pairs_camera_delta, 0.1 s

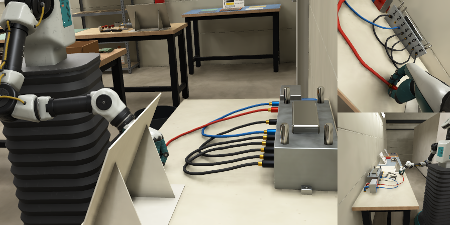R -44 148 1254, 13 98 11, 99 -12 -10, 11, tips 14 32 124, 24 56 125, 7 60 125, -10 41 58, -21 41 53. Base. Camera 521, -9 -95 -29

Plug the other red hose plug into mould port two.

position x=+0 y=-9 z=+0 rotation rx=+0.1 ry=+0.0 rz=+0.0 grip=-11 thumb thumb_x=+3 thumb_y=+25 thumb_z=-10 index index_x=-3 index_y=-11 index_z=-5 middle middle_x=-1 middle_y=-12 middle_z=-5 ring ring_x=+0 ring_y=+0 ring_z=-1 little little_x=+0 little_y=+0 little_z=+0
